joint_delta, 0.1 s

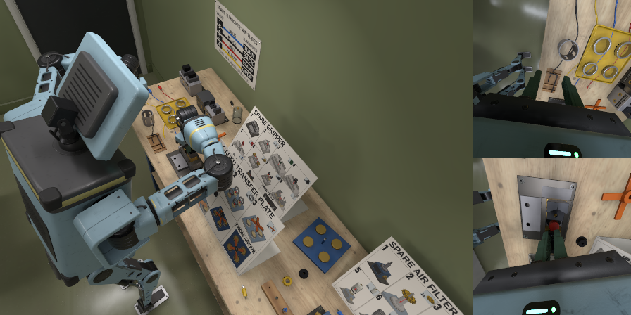R joints 103 10 -94 88 -90 85 -19, 453 13 98, 0 1 -100, 99 12 0, 9. L joints 106 67 -84 117 94 -96 -51, 401 325 172, 1 0 -100, 98 -21 1, 41. Torso joints 493. Base. Camera -39 -719 1170, 45 42 -79, 73 -68 6

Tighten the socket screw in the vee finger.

R499499500497499500568491 B500500500
